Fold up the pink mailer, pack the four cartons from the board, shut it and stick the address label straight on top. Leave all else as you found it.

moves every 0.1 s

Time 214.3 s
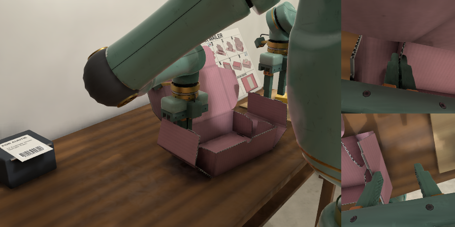C523 R577584492499600500578501562055e645553480 L513605447501600494578503563002e480540383

R495499496e498497504
R495499496e498495506
R495499496e498496505 L501502500
R495500496500500501504e497497504
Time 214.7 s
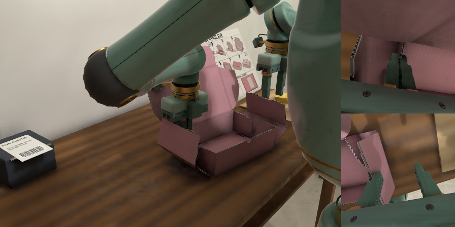C523 R575584490499600500578501562055e644551482 L513605447501600494578503563002e479540383

R495500496e497498502
R495499496e496499501 L501503500
R495498496e495499500
R495499496e495500500
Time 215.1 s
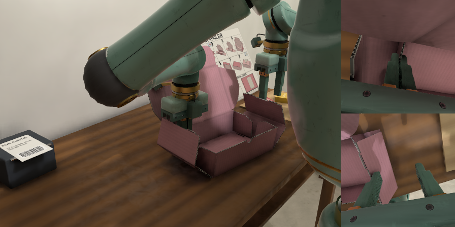C523 R573584489498600500578501562058e643550483 L513605447501600494578503563002e479540383

R495499497e495500500 L501502500
R495499497e495500500
R495499496499500500505e495500499
R495500495499500501500 L501503499
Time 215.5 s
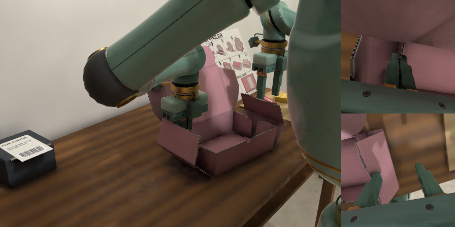C523 R571583487498600500578501563063e641550483 L513605447501600494578503563002e479540383

R495501496498500502497
R496502496498500502500
R496502496498500502500
R495502495498500502500
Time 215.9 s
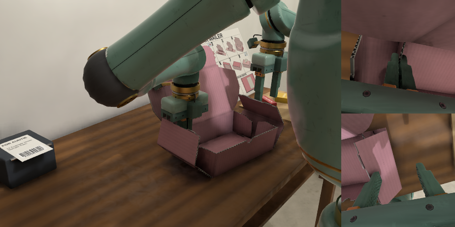C523 R570584486496600498578505562060e640551482 L513605447501600494578503563002e479540382

R495502495498500502500
R495502495498500502503
R495502495498500503500
R495503496498500503500
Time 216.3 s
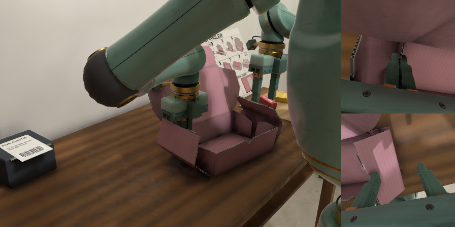C523 R567584484492600494578510562063e640553480 L513605447501600494578503563002e479540382

R495503496498500503500
R495503496498500503500
R495503496498500502500
R495503496498500502500
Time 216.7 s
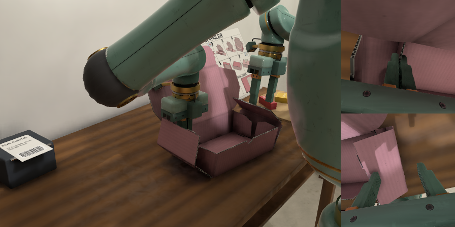C523 R566586482488599491577515562063e640555478 L513605447501600494578503563002e479540382

R495503496498500503503
R495503496498500503500
R495503496498500503500e498505492
R495504496497500502500e499505492
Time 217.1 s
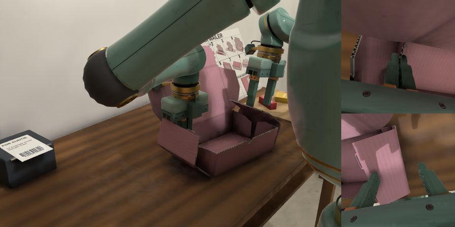C523 R564587481484598488577520561066e640556475 L513605447501600494578503563002e479540382

R496504496498500502500e499505493
R496504496498500502500
R496504496498500503500
R496504497498500503504
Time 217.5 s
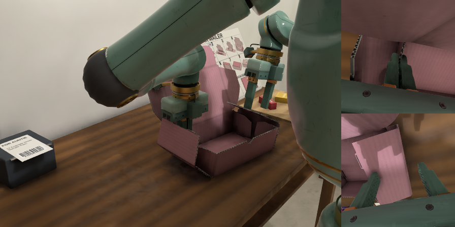C523 R562588479481597485576524560066e639558473 L513605447501600494578503563002e479540382

R497504497498500503500 L501502500
R497505497498500502500
R496505497498500502500 L501503500
R496505497498500502500
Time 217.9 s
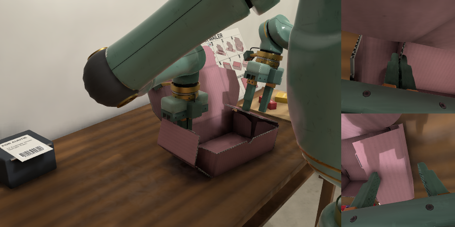C523 R561590478476595482575530559070e640559471 L513605447501600494578503563002e479540383

R497505497498500502496
R497505498498500502500
R497505497498500503500
R497505498497500503500 L501502499
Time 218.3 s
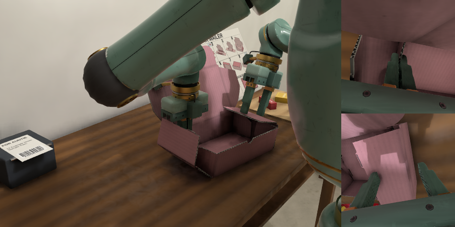C523 R559592477472594479574535558067e640561469 L513605447501600494578503563002e479540383

R497505497497500503491
R496504497498500503500
R496504496498500502500 L501503500
R496503497499500501495
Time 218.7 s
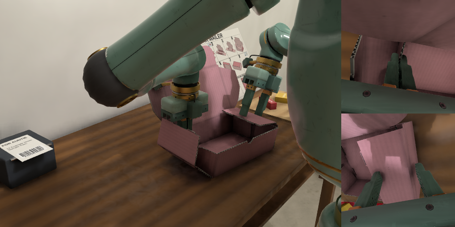C523 R558594476468592475572540557058e640562467 L513605447501600494578503563002e479540383

R496503497
R497502497501500499500
R498502498
hold
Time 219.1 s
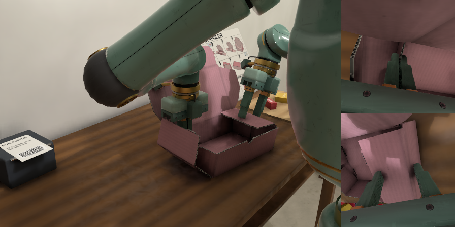C523 R557595475469592476572539557053e639562466 L513605447501600494578503563002e479540383

L501502500
hold
hold
R500501500501500499500 L501503499
R500503500503499496500
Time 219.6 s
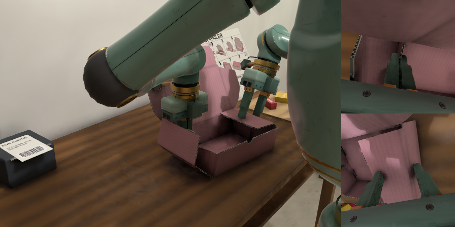C523 R556595475470592477573538557053e639562466 L513605447501600494578503563002e479540383

R500505500505499494500
R500507501507499492503
R500507501507500492500
R500506500507500492492
